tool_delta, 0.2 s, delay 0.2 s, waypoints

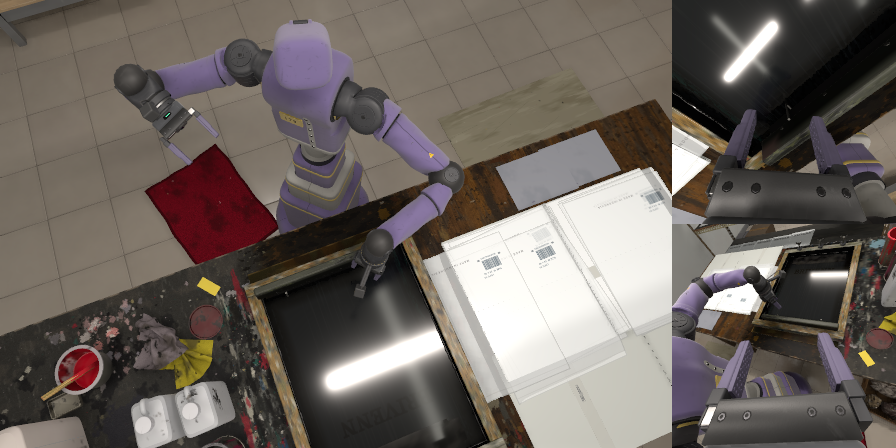R -281 863 450, 69 43 -58, -70 20 -68, 68. L 78 1200 263, -12 98 -13, -88 -4 48, 56. Camera 1325, 0 95 31, 100 0 0

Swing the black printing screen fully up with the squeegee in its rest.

R499500500500500500500 L481464494507495467500
